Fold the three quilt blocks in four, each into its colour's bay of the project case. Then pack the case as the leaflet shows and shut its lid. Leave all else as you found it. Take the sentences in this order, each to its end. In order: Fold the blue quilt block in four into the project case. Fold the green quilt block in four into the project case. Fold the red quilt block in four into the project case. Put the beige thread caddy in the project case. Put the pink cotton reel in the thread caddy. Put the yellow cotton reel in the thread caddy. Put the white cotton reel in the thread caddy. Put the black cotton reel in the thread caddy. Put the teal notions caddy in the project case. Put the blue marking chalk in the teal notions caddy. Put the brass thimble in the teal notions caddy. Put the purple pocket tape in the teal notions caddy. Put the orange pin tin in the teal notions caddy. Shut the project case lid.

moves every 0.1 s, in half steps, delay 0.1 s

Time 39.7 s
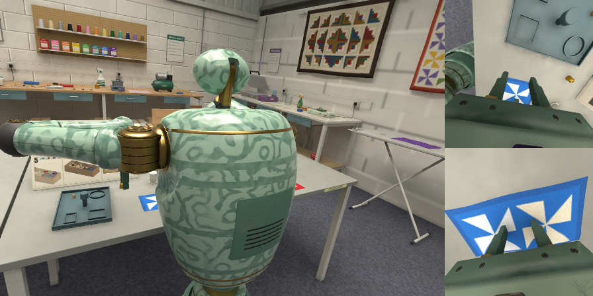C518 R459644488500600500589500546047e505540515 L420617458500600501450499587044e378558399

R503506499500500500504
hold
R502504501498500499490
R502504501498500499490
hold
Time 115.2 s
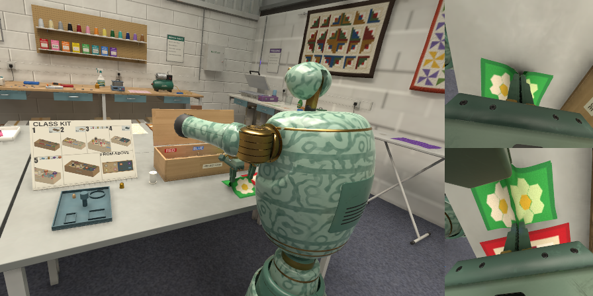C518 R549633538487599492450500587004e623571569 L526634525503600502450500586002e472558479

R501472498 L503472499
R501458498 L503456499
R501448498 L502446501
R501442498 L500440500
R500440500 L500438500
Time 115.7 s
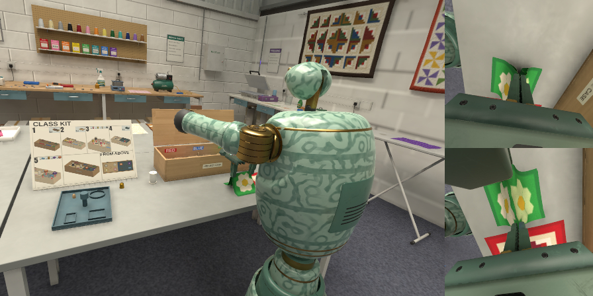C518 R550625538487599492450500587004e623566570 L527626525503600502450500586002e471552478

R500442500 L501440498
R500442500 L501440498
R500442500 L502442501
R499442502 L499442502
R494444506 L496444507
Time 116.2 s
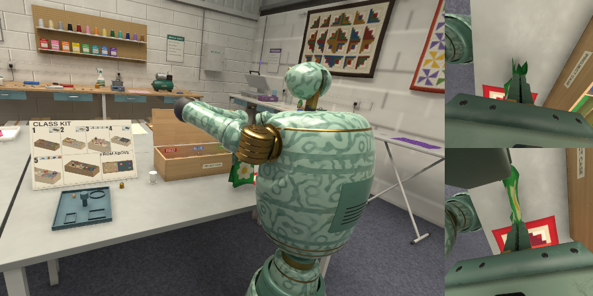C518 R549609538487599492450500587004e623555571 L527610525503600502450500586002e471541477

R489444509 L492444512
R487444513 L488444514
R485444516 L486444517
R482444519 L483444518
R481444521 L482448519
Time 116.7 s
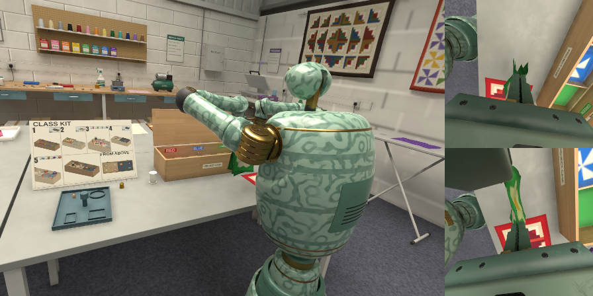C518 R547594541487599492450501587004e622545570 L524594528503600502450500587002e473533475

R485454516 L483458518
R488468511 L488470511
R494484506 L494482506
R499494502502500501500
hold
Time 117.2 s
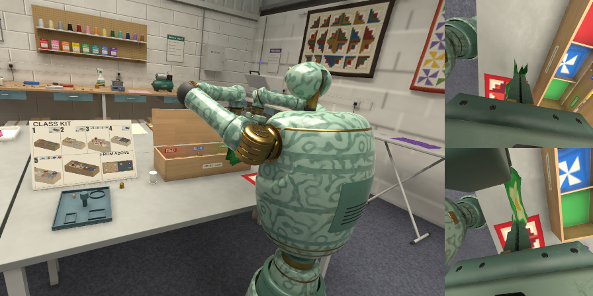C518 R543584545487599492450501587004e619539569 L521585532503600502450500587002e474528474

hold
hold
B501498500
B504493500
B509486500
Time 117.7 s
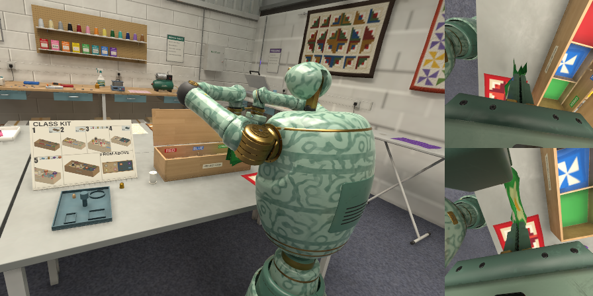C518 R543584545487599493450500587004e620539569 L521585532503600502450500587002e474528474

B514479500
B517473500
B519469500
B520467500
B521467500
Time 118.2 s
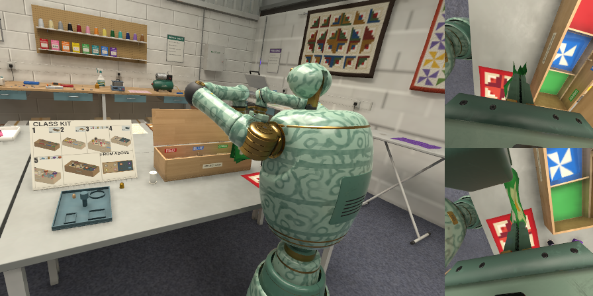C518 R549584558487599493450500587004e626539582 L526585545503600502450500587002e480528487

L500500500 B520469500
B517472500
B513478500
R501498496 B509485500
B505493500
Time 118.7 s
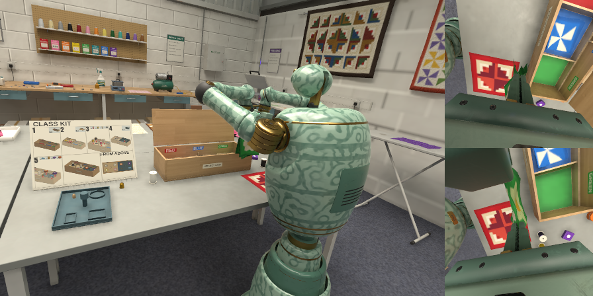C518 R557584575486599492450500587004e633539598 L534585561503600502450500587002e487528503

hold
hold
hold
hold
hold
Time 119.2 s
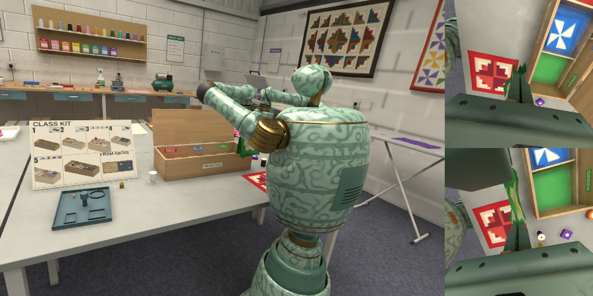C518 R557584576486599492450500587004e634539600 L535585563503600502450500586002e488528505

hold
hold
hold
hold
hold
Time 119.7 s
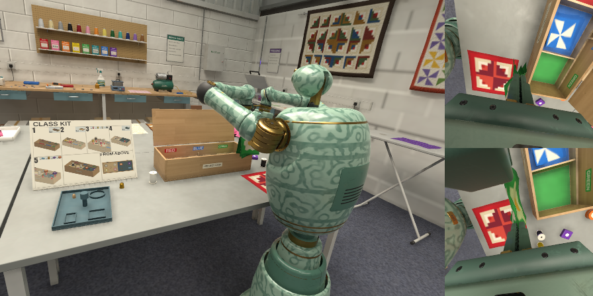C518 R557584576486599492450500587004e634539600 L535585563503600502450500587002e488528505

hold
hold
hold
hold
hold
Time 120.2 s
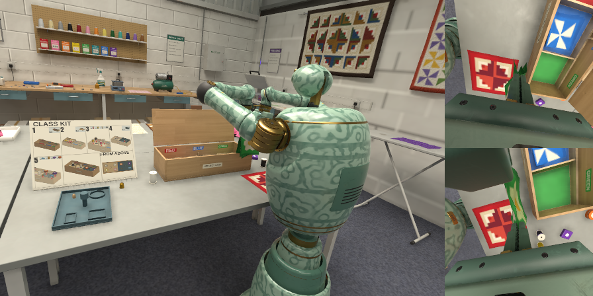C518 R557584576486599492450500587004e634539600 L535585563503600502450500587002e488528505

hold
R490490501 L489490502
R478484507 L478482507
R470482521502500501500 L470482521502500501500
R466486533503502502500 L466488533505500503500
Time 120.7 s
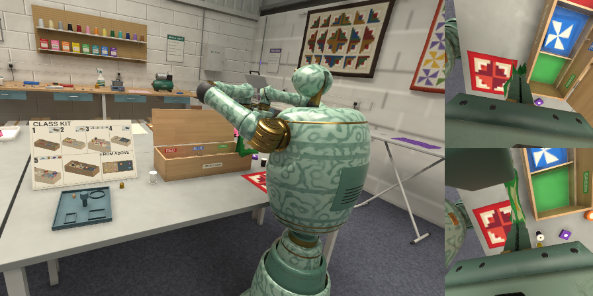C518 R555583577487599492450500587004e632538600 L533583564503600502450500586002e488527504

R466492545507502504500 L467494546507502504500
R467498553508500506500 L469498551508500506500
R467500557510500507500 L468500556510500507500
R467500557510500507500 L469500558510500507500
R468500556510500507500 L467498557511500505500
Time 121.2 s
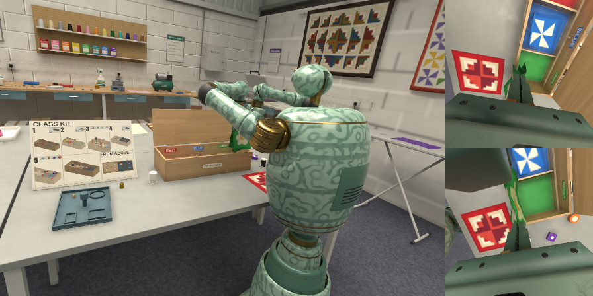C518 R546581589483599498451494587004e626539599 L524582576500600507450493587002e490530508

R469500554510500507500 L468500556511500505500
R470504552512500508500 L468504553512500508500
R469510551514500507500 L470512552513500509500
R469522551516500508500 L471522551516500508500
R468534548515500510500 L471532551518500509500
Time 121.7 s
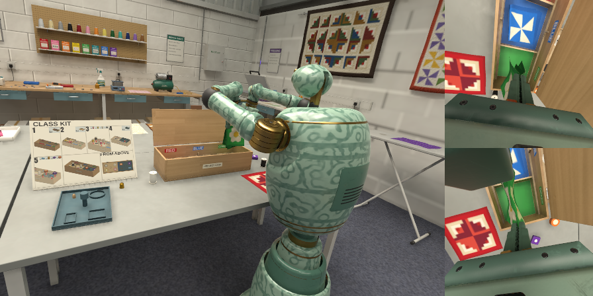C518 R538582604478597507451483586004e621542598 L515583591494599516451483586002e494534514

R472544546515500510500 L472542546518500509500
R477550542517500511500 L477548542516500508500
R482552531517500511500 L483552532516500508500
R486552522515500510500 L488554521517500511500
R490554515515500510500 L493556514517500511500
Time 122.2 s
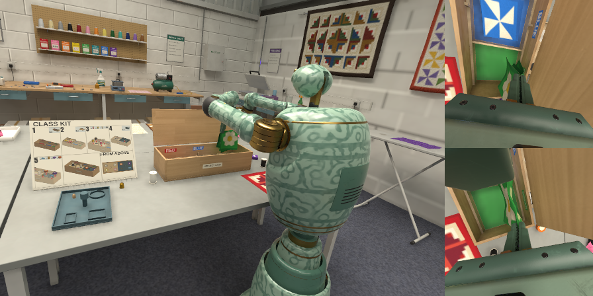C518 R531594616470593520453468582004e618552598 L508594602487595529453468582002e494544517

R491556513517500511500 L494556513516500508500e490528493
R490554519513500509500 L488554518513500506500
R488544526510500507500 L483546525510500507500
R487532527507500504500 L484534528507500504500
R488522526 L486520524
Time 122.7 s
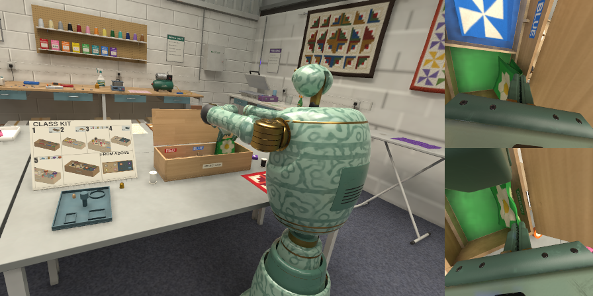C518 R527608621464588531456455578004e619562598 L505609608480589540456455577002e493552517

R491508513 L493508514
R496502502502500501500 L497502505502500501500
R501498498
L501498498502500501500
L501498498
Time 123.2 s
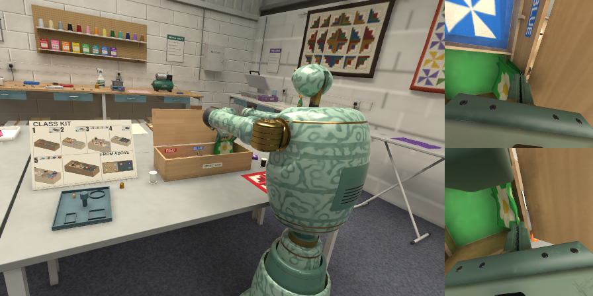C518 R525611624463587532456453577004e618564597 L503612611479588542456453577002e495555519

hold
hold
hold
hold
hold
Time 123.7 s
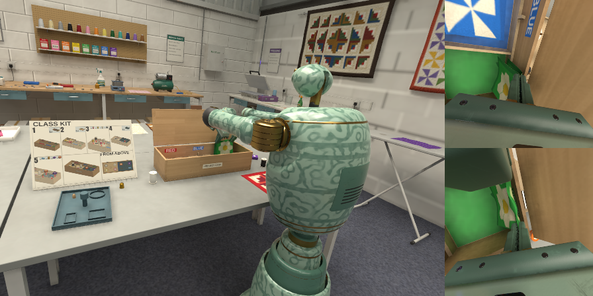C518 R526611624463587532456453577004e618564597 L503612611479588542456453577002e495555519

hold
hold
hold
R504500493498500499500 L504500493498500499500
R508504488497500498500 L508504488497500498500
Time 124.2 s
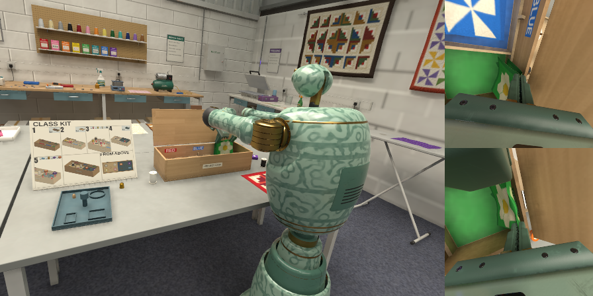C518 R526611624463587532456453577004e618564597 L503612611479588542456453577002e495555519

R510508481495502497500 L510506481495500497500
R515510474493502496500 L515510474493502496500
R517510471492500494500 L516510472492502494500
R516510472490500493500 L519510472488500492500
R516510472487500494500 L519510472487500491500
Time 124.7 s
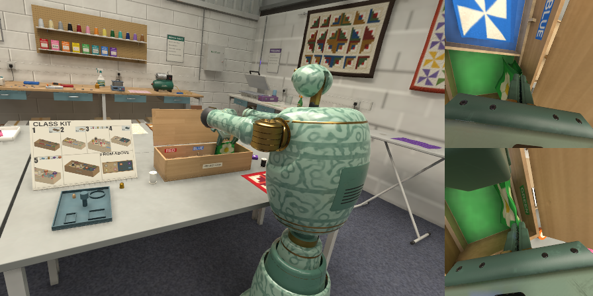C518 R529613619466590528456458579004e620564597 L506614606482591538455458579002e493555517

R517512471486500493500 L517512471487500491500
R516512472487500491500 L516512472487500494500
R515514474488500492500 L515512474487500494500
R514516476487500494500 L514516476488500492500
R514520478488500492500 L514520478488500492500
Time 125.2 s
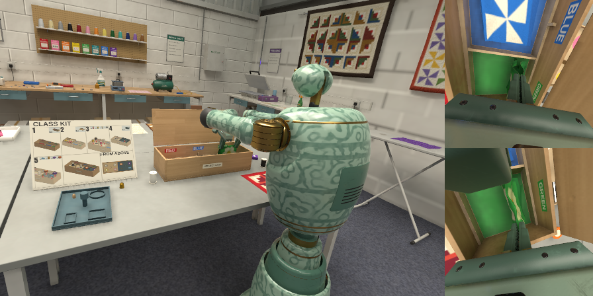C518 R533617612472594517453471583004e620565598 L510617599489596527453471583002e493556516

R513522480488500492500 L513522480487500494500
R510524481488500492500 L510522481487500494500
R510520485490500493500 L508520484492500494500
R508516488493500496500 L506516487493500496500
L504508493
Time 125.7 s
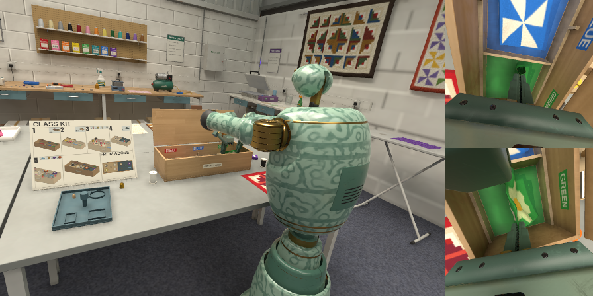C518 R536623607478597507452483586004e620567597 L513623594495598517451482586002e493558517

R501502498
hold
hold
hold
R501498498 L501500498
R503502495498500499500 L503502495498500499500
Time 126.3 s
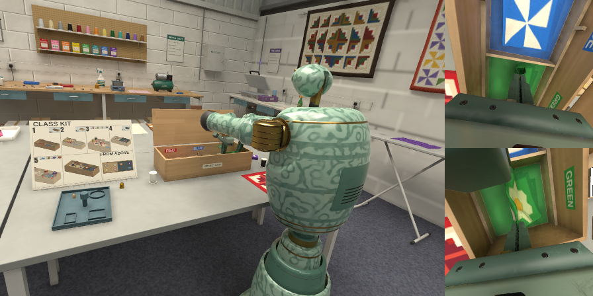C518 R536624606479598506452484586004e620568597 L514624593495599515451484586002e493559517

R506506492496500499500 L504506491495500497500
R509512487492498497500 L507512486493500496500
R512514482489498495500 L511518483492500494500
R513518480490500493500 L512520482489500495500
R512518482490500493500 L512520482489500495500
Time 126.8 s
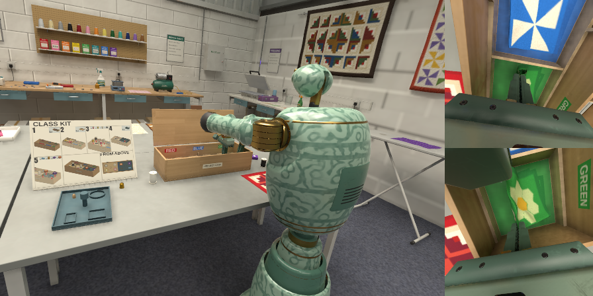C518 R538627603481598500451491587004e620569597 L515628590499599510451491586002e493561517

R509518482492500494500 L512518482492500494500
R508518484493500496500 L509518482492500494500
R507516486495500497500 L507514486493500496500
R507512490495500497500 L505512489
L503506495498500499500
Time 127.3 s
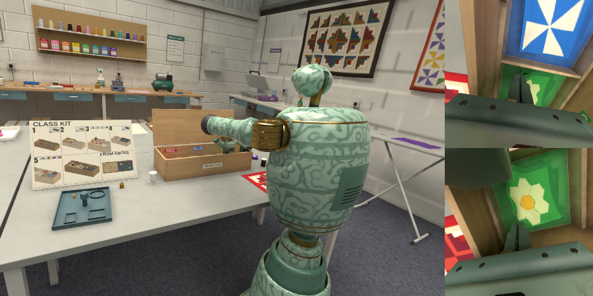C518 R540632600486599493451499587004e620571596 L518632586503600503450499587002e494563517

hold
hold
hold
hold
R499498497499500502510 L502498497500500500514
R499498497499500502535 L502498497500500500536e499490502
